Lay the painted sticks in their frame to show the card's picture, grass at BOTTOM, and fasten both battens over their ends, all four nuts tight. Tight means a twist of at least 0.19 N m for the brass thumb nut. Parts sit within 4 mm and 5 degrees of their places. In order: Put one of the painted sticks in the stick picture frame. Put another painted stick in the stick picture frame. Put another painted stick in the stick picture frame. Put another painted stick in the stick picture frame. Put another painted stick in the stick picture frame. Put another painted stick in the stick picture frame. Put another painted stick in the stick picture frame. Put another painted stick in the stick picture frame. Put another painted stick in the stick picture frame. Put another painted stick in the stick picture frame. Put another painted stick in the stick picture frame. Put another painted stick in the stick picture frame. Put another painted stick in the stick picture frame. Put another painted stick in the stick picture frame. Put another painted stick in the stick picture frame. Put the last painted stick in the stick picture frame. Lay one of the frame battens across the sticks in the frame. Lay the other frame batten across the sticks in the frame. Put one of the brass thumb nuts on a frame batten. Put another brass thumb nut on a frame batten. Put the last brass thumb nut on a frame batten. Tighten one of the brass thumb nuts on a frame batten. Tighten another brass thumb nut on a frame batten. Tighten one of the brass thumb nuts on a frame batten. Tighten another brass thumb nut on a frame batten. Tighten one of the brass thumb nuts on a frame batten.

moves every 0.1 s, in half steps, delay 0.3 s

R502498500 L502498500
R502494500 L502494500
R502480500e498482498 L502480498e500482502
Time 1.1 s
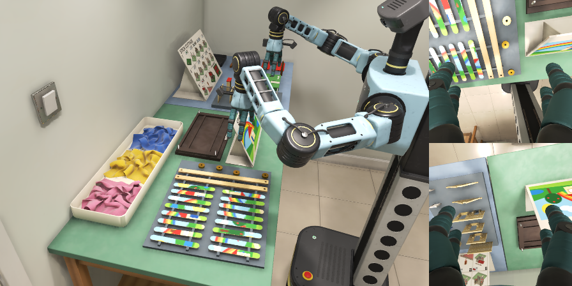C534 R564630604501600500465500406112t519434631i519566631m481566631r481434631e631607623 L523638490501600499536500593112t519566631i519434631m481434631r481566631e555615427

R502462498e498462498 L502462498e500462502
R504446498e498448498 L504446498e500448502
R504444498e498446498 L504444500e498446504
R504448500e496454498 L502448500e498454504
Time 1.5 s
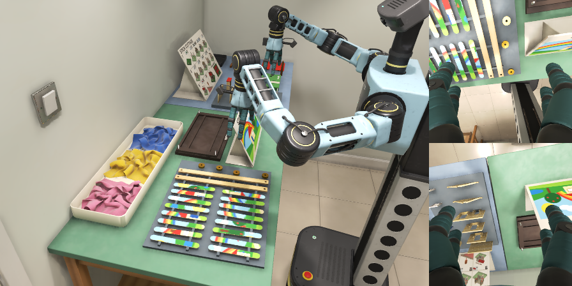C534 R564628604501600500465500406112t519434631i519566631m481566631r481434631e631606623 L522636490501600499536500593112t519566631i519434631m481434631r481566631e555614428

R502462500e498460500 L502462500e500460502
hold
hold
hold
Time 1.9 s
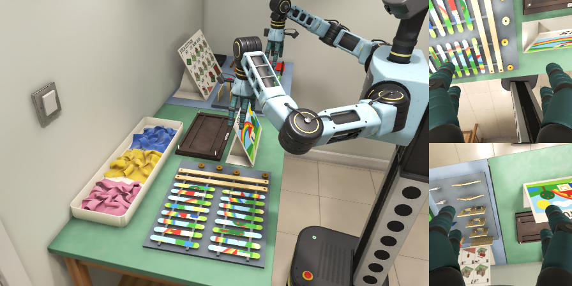C534 R564618604501600500465500406112t519434631i519566631m481566631r481434631e631597623 L523626490501600499536500593112t519566631i519434631m481434631r481566631e555605428

hold
hold
hold
B504498498
B513494494
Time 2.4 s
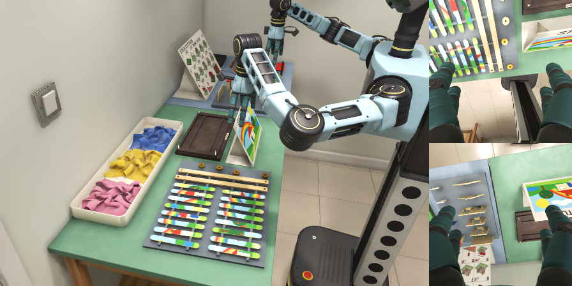C534 R564617604501600500465500406112t519434631i519566631m481566631r481434631e631594623 L523625490501600499536500593112t519566631i519434631m481434631r481566631e555602427

B524489489
B534484484
B541481480
B545479478
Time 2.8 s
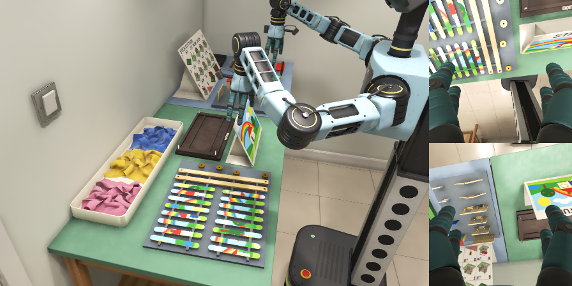C534 R563616607500600500464500407112t519434631i519566631m481566631r481434631e630594625 L521625493500600500538500593112t519566631i519434631m481434631r481566631e553602430

R504498500 B545478478
B543479479
B538482481
B529486485
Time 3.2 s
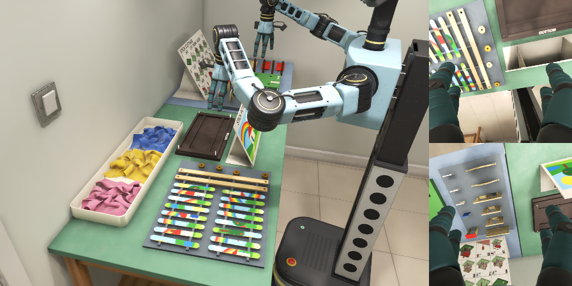C534 R555617628501600500458500409112t519434631i519566631m481566631r481434631e624594640 L505625518501600499543500590112t519566631i519434631m481434631r481566631e536602450

B519491491
hold
hold
hold
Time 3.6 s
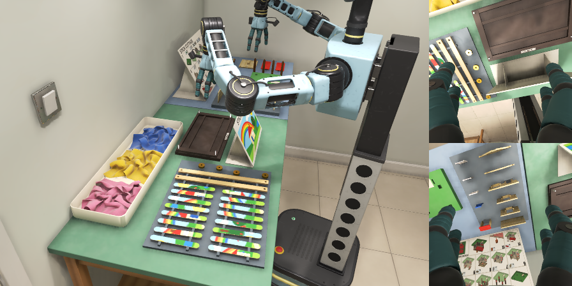C534 R551617646501600499453500411112t519434631i519566631m481566631r481434631e620594655 L495625538501600499548501588112t519566631i519434631m481434631r481566631e521602470

hold
hold
hold
hold
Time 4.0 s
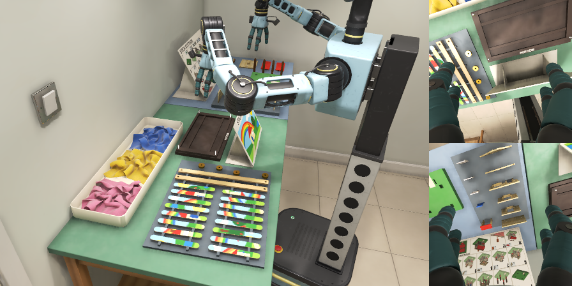C534 R551616645501600500453500412112t519434631i519566631m481566631r481434631e620594657 L496625537500600500548500588112t519566631i519434631m481434631r481566631e519602472

hold
hold
L502498498
hold
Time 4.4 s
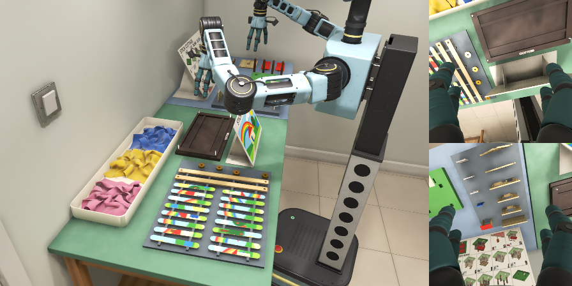C534 R550617646501600500453500412112t519434631i519566631m481566631r481434631e619594656 L495625539501600499548500588112t519566631i519434631m481434631r481566631e519602473

hold
E502501
E519508
E547520
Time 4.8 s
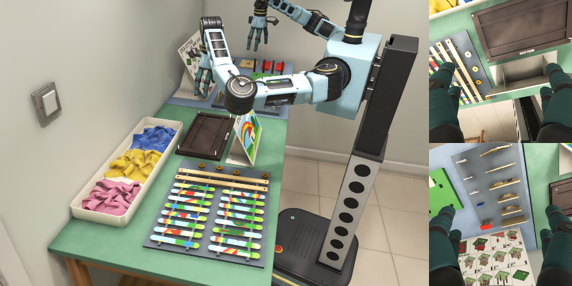C534 R551617646501600500453500412112t519434631i519566631m481566631r481434631e619594656 L495625538501600499548500588112t519566631i519434631m481434631r481566631e519602472

E576532
E590538
E583535
E556524
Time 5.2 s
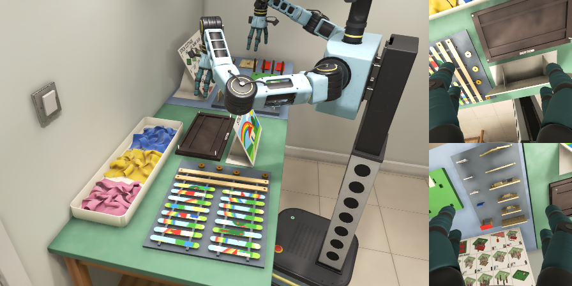C534 R551617646501600500453500412112t519434631i519566631m481566631r481434631e619594656 L495625538501600499548500588112t519566631i519434631m481434631r481566631e519602472

hold
hold
hold
hold
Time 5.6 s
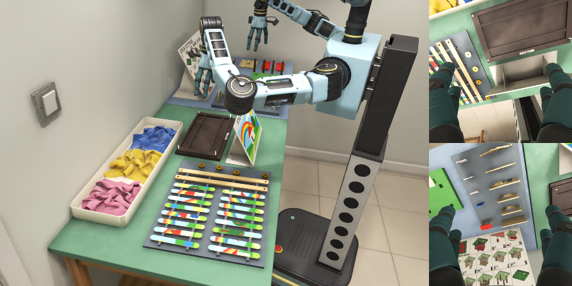C534 R551617646501600500453500412112t519434631i519566631m481566631r481434631e619594656 L495625538501600499548500588112t519566631i519434631m481434631r481566631e519602472

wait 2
L508502500498488501500t500495500i500505500m500505500r500495500e500494500
L514506504493474502500t500488500i500512500m500512500r500488500e499484502
L522512510488452505500t500488500i500512500m500512500r500488500e496466507
L529520514482432505500t500489500i500511500m500511500r500489500
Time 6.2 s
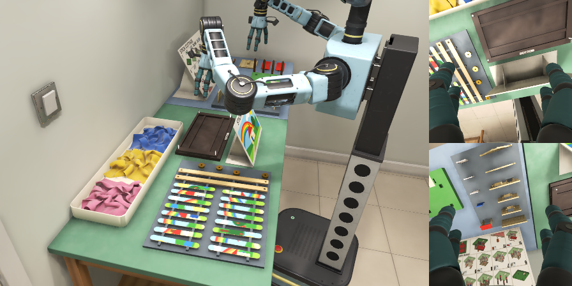C534 R551617646501600500453500412112t519434631i519566631m481566631r481434631e619594656 L495625538501600499548500588112t519566631i519434631m481434631r481566631e519602472

Re496504499 L538528519478420504500t500489500i500511500m500511500r500489500e498444524
L544532520477416500500t500489500i500511500m500511500r500489500e498434529
L550536522478414498500t500489500i500511500m500511500r500489500e502430532
L552536522479412494500t500489500i500511500m500511500r500489500e501452542
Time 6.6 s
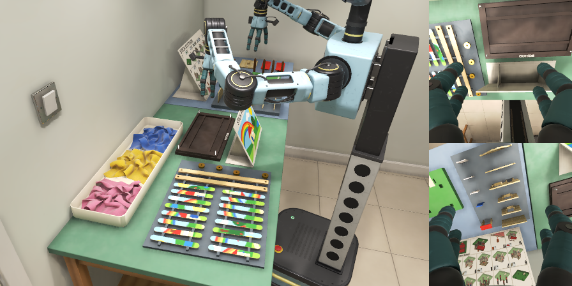C534 R551617646501600500453500412112t519434631i519566631m481566631r481434631e620594657 L498627540499600492523508597092t519553631i519446631m481446631r481554631e519598474

L552538522479412492500t500489500i500511500m500511500r500489500e499478541
L550538522480414490500t500488500i500511500m500511500r500489500e498500539
L550540522483414487500t500488500i500512500m500512500r500488500e496516530
L549540519484414483500t500495500i500511500m500511500r500489500e497522520
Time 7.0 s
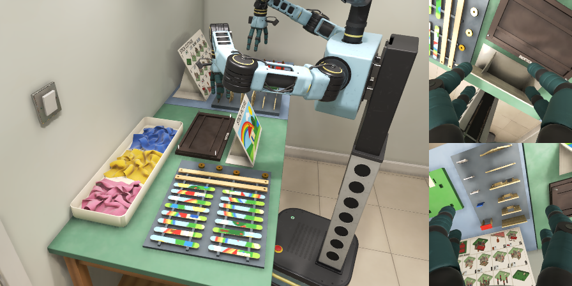C534 R551617646501600500453500412112t519434631i519566631m481566631r481434631e620593657 L507634544508598479471522593067t519540631i519458631m481458631r481543631e519587480

L541536515486414482500t500495500i500505500m500505500r500495500e496524505
L536528512489418480500t500499499
L527520507494432484500t500494498i500506498m500506498r500494498
L520514503497452489500t500499499i500502499m500502499r500498499
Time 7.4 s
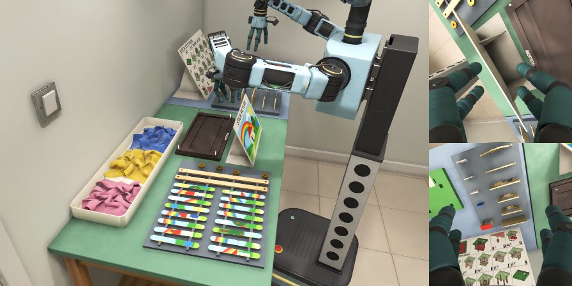C534 R551617646501600500453500412112t519434631i519566631m481566631r481434631e619594656 L516641548528593477429536561041t519527631i519470632m481470632r481530632e518588485

L512508501500474494500t500496500i500507499m500507499r500493499
Lt500502501i500500501m500500501r500500501
L502500499501498498500t500501501
hold
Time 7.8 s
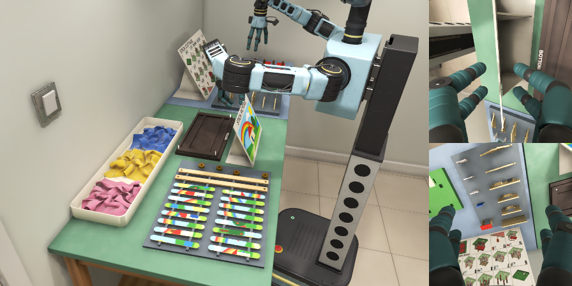C534 R551617646501600500453500412112t519434631i519566631m481566631r481434631e620594657 L522646550545589488414546524033t519524630i519475631m481475631r481525631e518591483

Li500499500m500499500r500501500
hold
hold
hold
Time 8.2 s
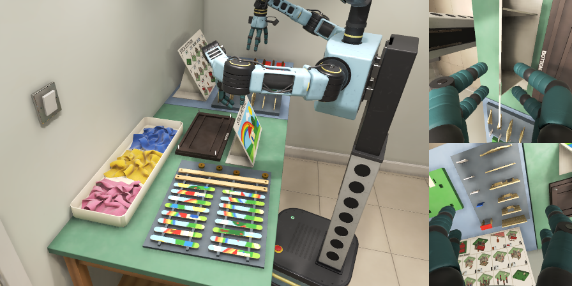C534 R551617646501600500453500412112t519434631i519566631m481566631r481434631e620594656 L522646550547588490414548520033t519525631i519475631m481475631r481525631e518592482

L503498497
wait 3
L509514498t500497499i500504499m500504499r500496499
L516528496t500491498i500513497m500513497r500487497
L521538493t500495500i500505500m500505500r500495500
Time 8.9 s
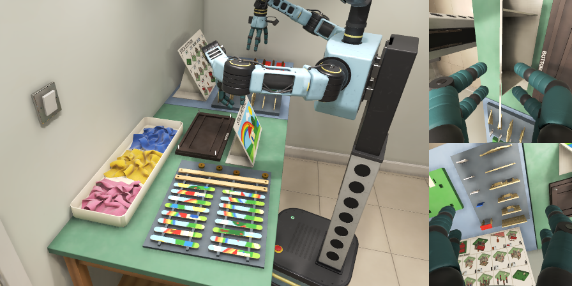C534 R551617646501600500453500412112t519434631i519566631m481566631r481434631e620594656 L522646550547588490414547520034t519525631i519475631m481475631r481525631e518592482

L522538494t500497501i500504501m500504501r500496501
L521532493t500500501i500500501m500500501r500500501
L516524494t500493497i500511496m500511496r500489496
L512516495t500497499i500504499m500504499r500496499
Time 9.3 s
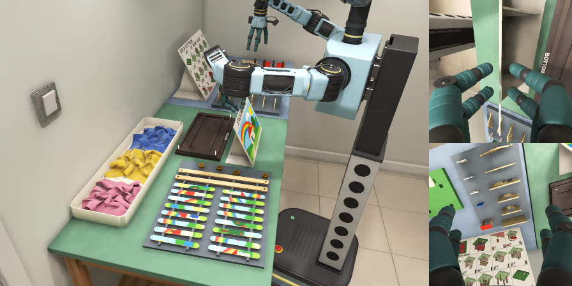C534 R551617646501600500453500412112t519434631i519566631m481566631r481434631e620594656 L525651549547588490414548520020t519519630i519483630m481483630r481517630e518593481

L507510496t500492497i500511496m500511496r500489496
L503506497t500501501i500499501m500499501r500501501
Lt500503502i500495502m500495502r500505502
hold
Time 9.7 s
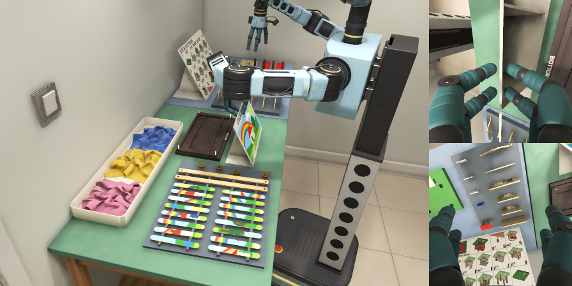C534 R551617646501600500453500412112t519434631i519566631m481566631r481434631e620594656 L527656548547588490414548520011t519515629i519488629m481488629r481512629e518596480

Lt500498501i500501502m500501502r500500502
Li500503501m500503501
Lt500495500
Lt500495500i500505500m500505500r500495500
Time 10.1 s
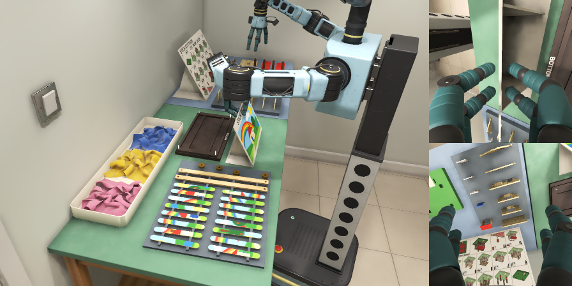C534 R551617646501600500453500412112t519434631i519566631m481566631r481434631e620594656 L527656548547588490414548520016t519517631i519485630m481485630r481515630e518596480

Lt500495500i500505500m500505500r500495500
Lt500495500i500505500m500505500r500495500
Lt500495500i500505500m500505500r500495500
Lt500497500i500501500m500501500r500497500
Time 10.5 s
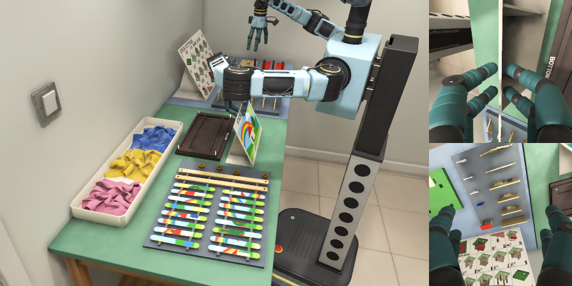C534 R551617646501600500453500412112t519434631i519566631m481566631r481434631e620594656 L527656548547588490414548520005t519511631i519490631m481490631r481511631e518596480

Lt500492496i500514493m500514493r500487493
Lt500485491i500526484m500526484r500476485
Lt500479486i500533476m500533476r500468477
Li500532477m500532477
Lt500481488i500531478m500531478r500470479
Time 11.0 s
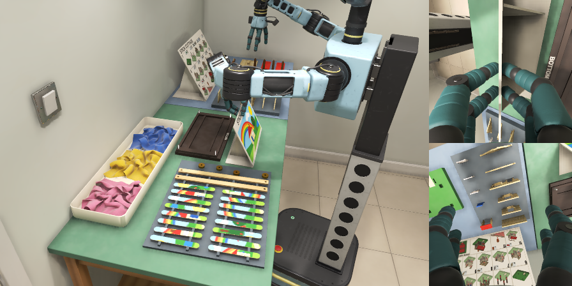C534 R551617646501600500453500412112t519434631i519566631m481566631r481434631e620594656 L527656548547588490414548520000t519507631i519492631m481492631r481507631e518596480

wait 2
L502494501
L502490501
L504486499
L507486498
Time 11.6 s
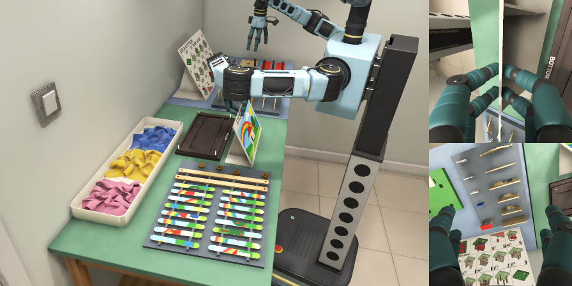C534 R551617646501600500453500412112t519434631i519566631m481566631r481434631e620594656 L527656548547588490414548520000t519506630i519494630m481493631r481506630e518596480

L513488497499496502500
L520490495
L526492495500494500500
L533494494501492498500
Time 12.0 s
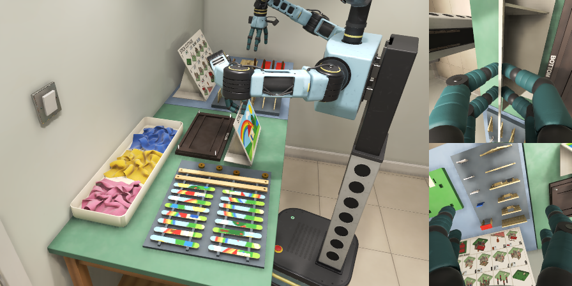C534 R551617646501600500453500412112t519434631i519566631m481566631r481434631e620594656 L528654548546588490414547520000t519506630i519494630m481493631r481506630e518595480

L535498495501492498500
L535500495500492500500
L530502496500494500500
L524502496
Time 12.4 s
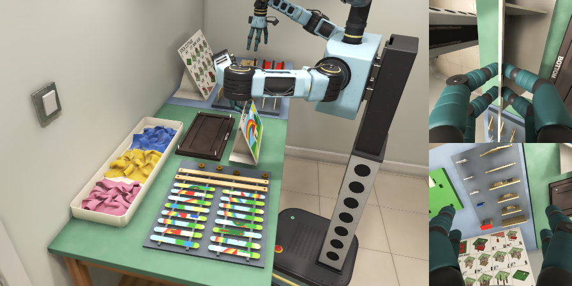C534 R551617646501600500453500412112t519434631i519566631m481566631r481434631e620594656 L533653548546588492413547516000t519506630i519494630m481493631r481506630e518595478

L513502497501496498500
hold
hold
hold
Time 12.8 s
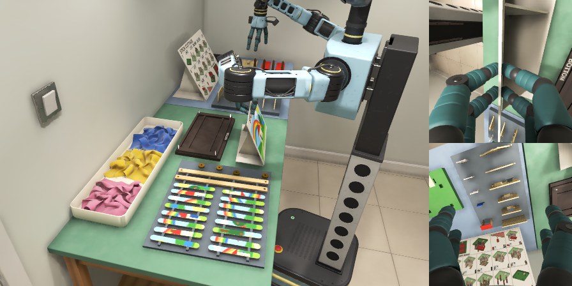C534 R551617646501600500453500412112t519434631i519566631m481566631r481434631e619594657 L538654547546588494413547513000t519506630i519494630m481493631r481506630e519595476

L502500499499500498500
L502502499500500494500
L502504499498500491500
L501504498498500491500
L501506498
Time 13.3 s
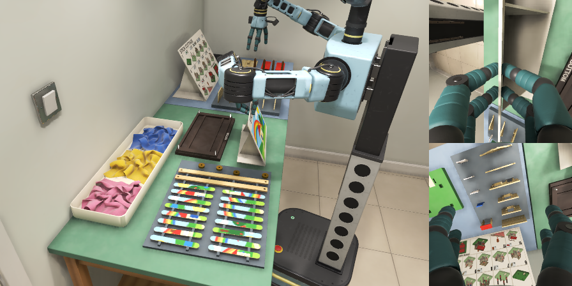C534 R551617646501600500453500412112t519434631i519566631m481566631r481434631e619594656 L538654547547588495413548512000t519506630i519494630m481493631r481506630e519595475

L501506498
L501506498
L503504497t500486493i500524485m500525485r500476485
Lt500495498i500509496m500509496r500491496
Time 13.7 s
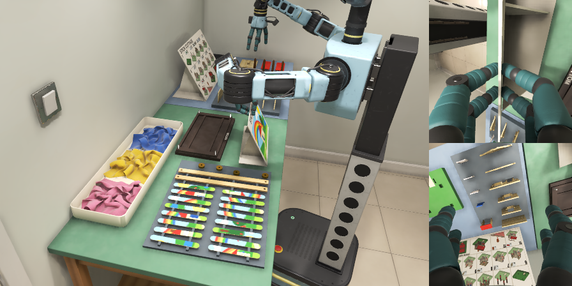C534 R551617646501600500453500412112t519434631i519566631m481566631r481434631e619594657 L538655547552585494415552512000t519506629i519494630m481493631r481506630e518596476

Lt500501500i500499500m500499500r500501500
Lt500503500i500497500m500497500r500503500
Lt500505500i500495500m500495500r500505500
Lt500511500i500489499m500489499r500512499
